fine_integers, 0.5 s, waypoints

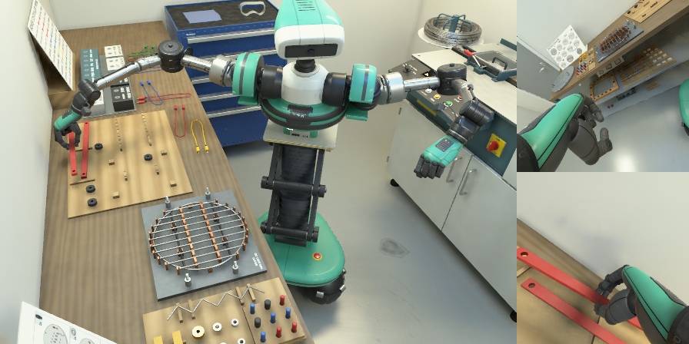R 353 -795 68, 2 0 -100, 53 -85 1, 13, tips 14 32 124, 24 59 126, 7 60 126, -10 42 56, -22 42 51. L 370 420 164, 1 0 -100, -68 73 -1, 5, tips 18 -32 106, 18 -61 108, 6 -44 74, -10 -41 66, -22 -39 59. Base. Camera 1446 130 965, -76 -16 -63, -22 98 1
35349,-79545,6844,30157,8584,231,1250,1436,3215,12427,2390,5932,12588,678,5999,12552,-966,4162,5624,-2192,4163,5131,37041,41999,16387,-11436,29197,-89,508,1784,-3242,10597,1816,-6137,10832,641,-4362,7400,-954,-4052,6561,-2154,-3939,5920,0,0,0

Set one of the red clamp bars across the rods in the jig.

39415,-68606,9180,30161,8598,208,0,1695,5403,11604,2171,4746,12174,591,4973,12098,-1067,4350,5540,-2161,4166,5116,37051,42075,16340,-11437,29200,-104,554,1786,-3167,10646,1824,-6064,10829,638,-4350,7413,-959,-4017,6529,-2108,-3966,5838,-1,1,0
